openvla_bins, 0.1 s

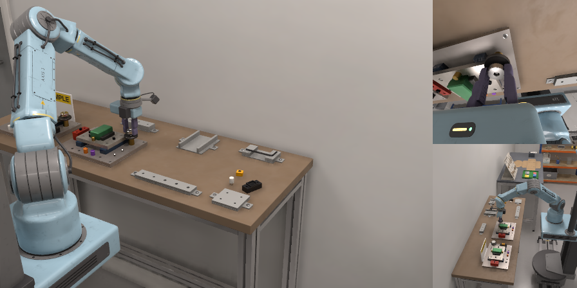R -269 -43 1648, 0 90 44, 84 24 -49, 27. Base. Camera 743, 0 -90 -43

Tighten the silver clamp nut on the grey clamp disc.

128 128 128 128 128 128 1 128 128 128
